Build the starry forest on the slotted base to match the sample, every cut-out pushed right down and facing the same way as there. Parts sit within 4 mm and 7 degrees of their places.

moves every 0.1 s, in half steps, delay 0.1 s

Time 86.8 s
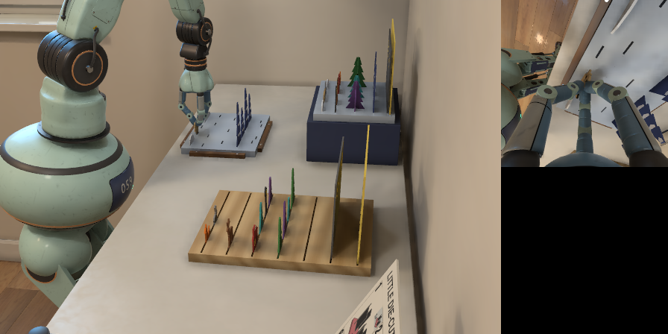C525 R458665675497600499598503481000t500492645i505504645m495504646e439524642

R500508500
hold
Rt500522486
hold
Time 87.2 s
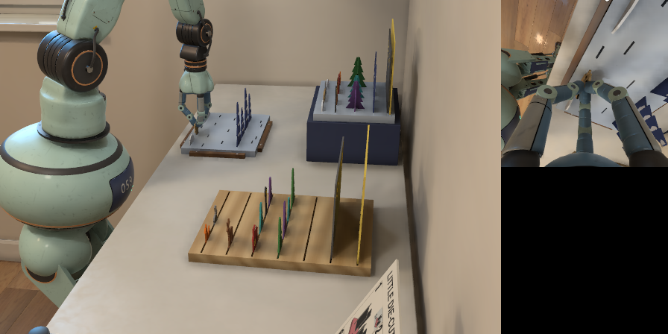C525 R458665675497600499598503481000t500492645i505504645m495504645e440525642

hold
R500498500
R500492500
R500492500
hold
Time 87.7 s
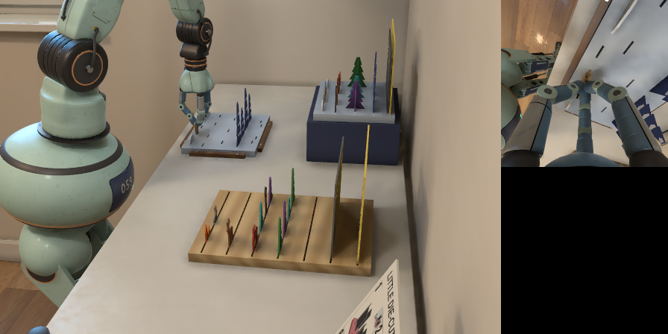C525 R458664675497600499598503481000t500492645i505504645m495504645e439524642

hold
hold
R502500501498500499500
R503502503
R502504501498500499500
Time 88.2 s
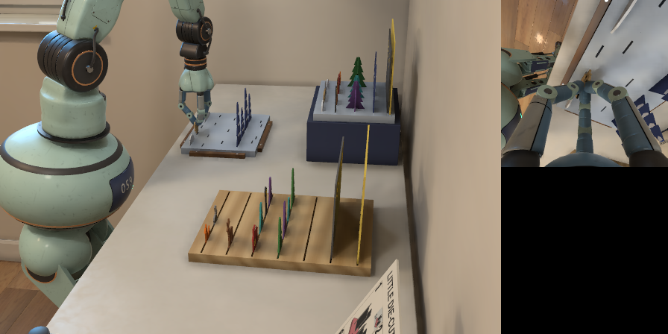C525 R459664675497600499598502481000t500492645i505504645m495504645e439524642

R500506500
R498508499
R500508500
hold
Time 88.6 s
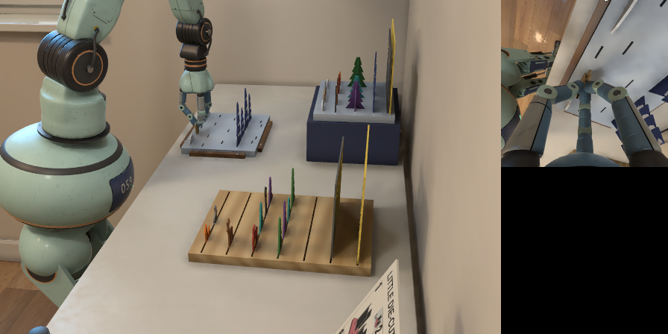C525 R459665675498600498598502481000t500492645i505504645m495504645e440525643

hold
hold
R500506500
R500514500
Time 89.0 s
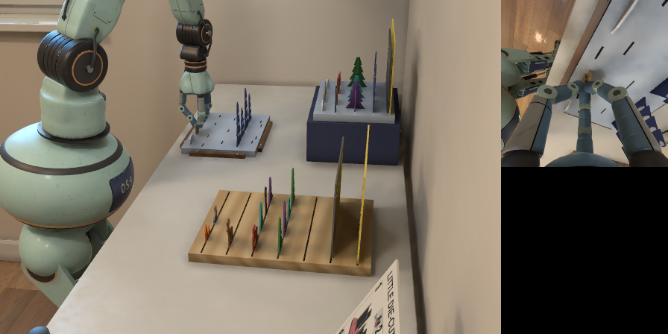C525 R459666675498600498598502481000t500492645i505504645m495504645e440525643

R503514500
R502512501
R500508500501500498500
hold
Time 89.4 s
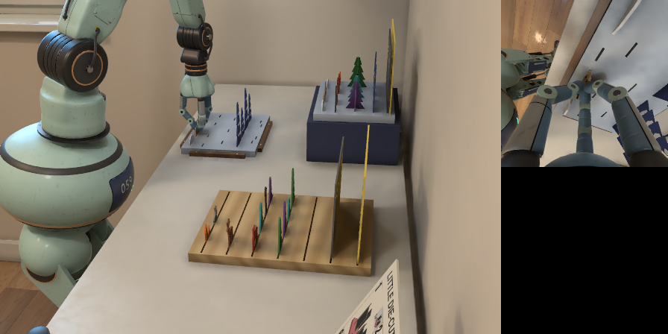C525 R459668675498600498598502480000t500492645i505504645m495504645e441527645

hold
R502504501t500517490i479487483m522486483
R502502501t500506497i492495495m508495495
R500500500t500499500i501500500m499500500
R500498500t500497500i502501500m498501500
R500482500t500496500i504502500m496502500
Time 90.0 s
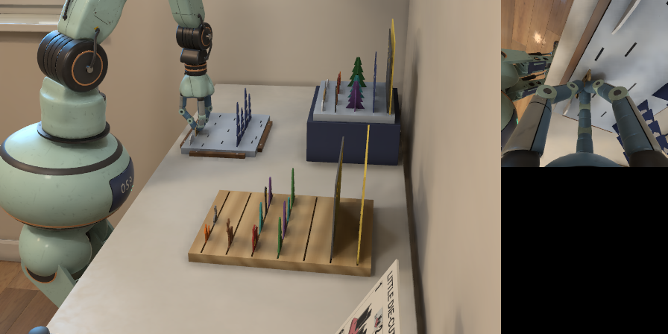C525 R459668675498600499598501480001t500490646i506504646m494504646e441526644

R501464498t500490500i509505500m491505500
R506456484t500490500m491505500
R513460466t500495501i507503501
R527470444
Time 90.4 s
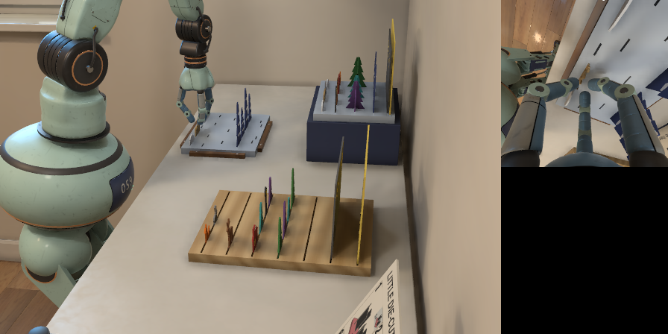C525 R459662674499600499598501481018t500480646i514508646m487509646e437522640

R537480424i502501500
R542488409t500501500m499500501
R541490403
R539494396
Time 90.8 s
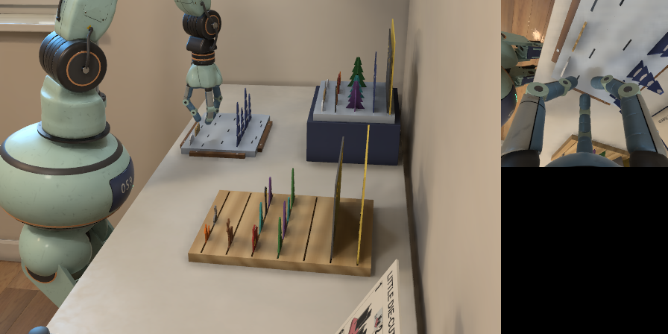C525 R467657658498600499598502481024t500480647i517510646m483510646e436519628

R535496395
R532496396
R528496394498500499500
R525496395
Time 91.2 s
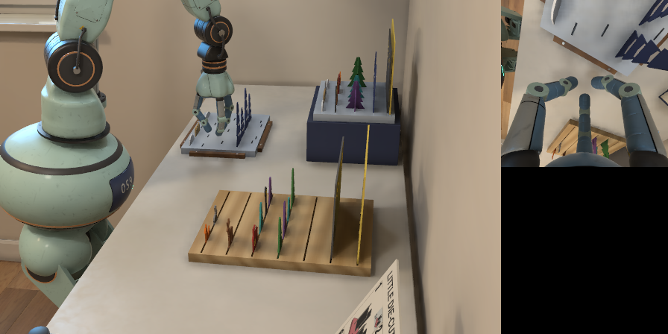C525 R474655635498600500598502480024t500480647i517510646m483510647e436517618

R524496396
R518498394
R510500390498498499500
R506500392
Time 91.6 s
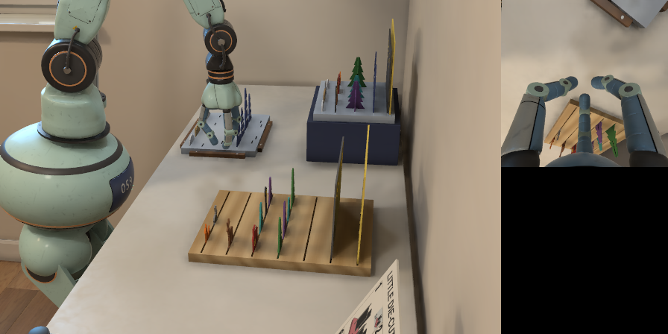C525 R479655612499600500598501481024t500480647i517510646m483510647e436517609

R505500393
R506498392
R505496388
R499496388498500499500
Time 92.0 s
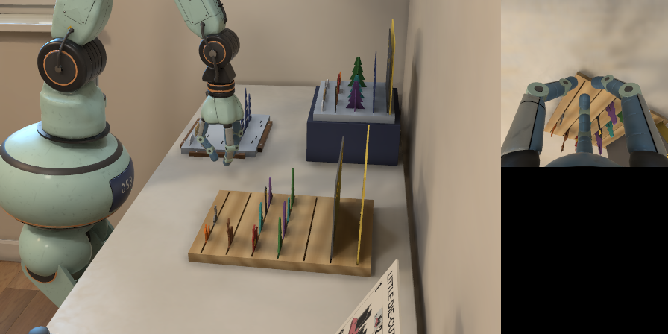C525 R480654588499600501598501481024t500480647i517510646m483510647e437517600

R493498388
R492498393
R490500399
R490510417
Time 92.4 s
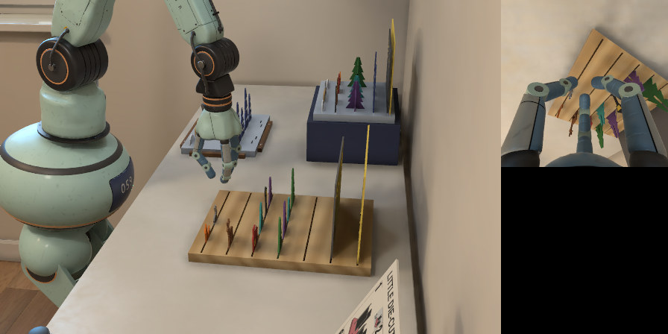C525 R479653564500600501598500481024t500480647i517510646m483510647e437519591

R491522437
R493528462
R497528485
R500518494
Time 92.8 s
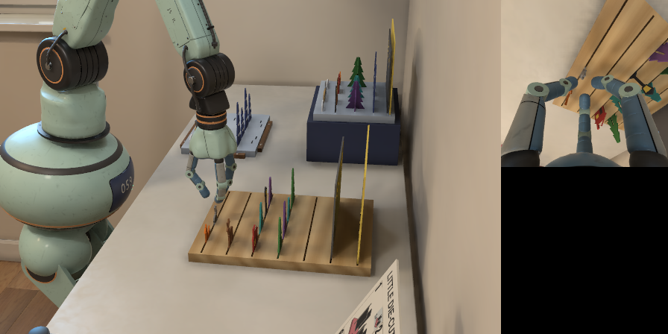C525 R477657550500600501598500481024t500480647i517510646m483510647e440523583

hold
R500500500
hold
R500502500
R500510503
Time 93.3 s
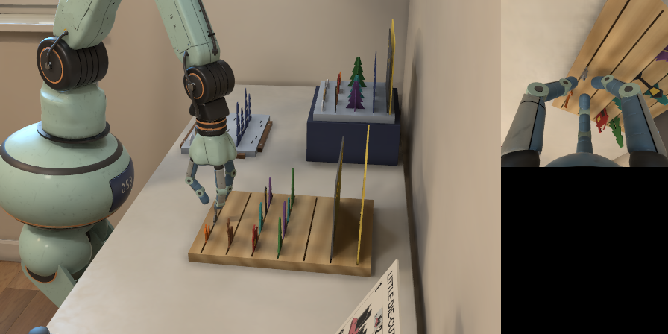C525 R477659550500600500598500481024t500480647i517510646m483510647e441524582

R500522503
R500536503
R502542501498500499500
R502536501
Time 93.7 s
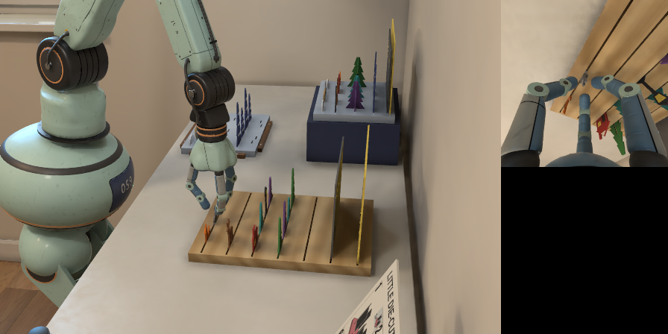C525 R477664550500600500598500481024t500480647i517510646m483510647e444527580

R499524502
R499512502
hold
hold
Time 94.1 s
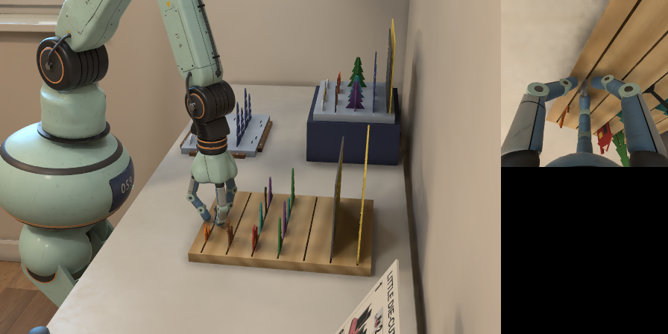C525 R477670550500600499598500481024t500480647i517510646m483510647e447530578

Rt500505500i496498500m505497500
hold
Rt500505500i496498500m505497499
Rt500505500i496497500m505496499
Rt500505500i496497500m505497500
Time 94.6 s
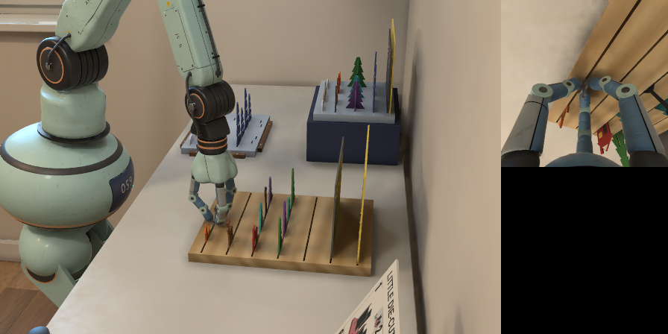C525 R477670550500600499598500481015t500485647i514508646m487508647e447530578

Rt500505500i496497500
Ri496498500m505497500
Rt500500499m500499499
Rt500510494i489493493m512492492
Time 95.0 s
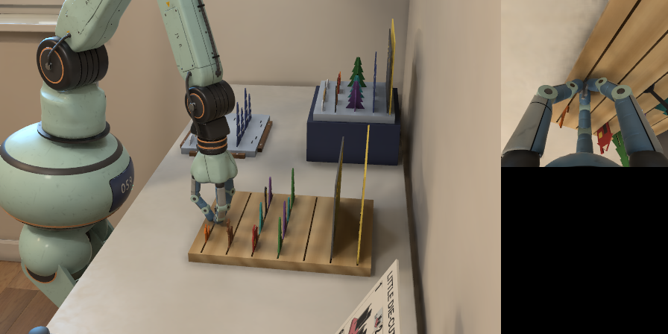C525 R477670550500600499598500481006t500489648i510506647m492506647e447530578

Rt500520488i479487484m522486483
Rt500526483i474484476m528483475
Ri474484477m526483477
R501496498t500524484m526483476
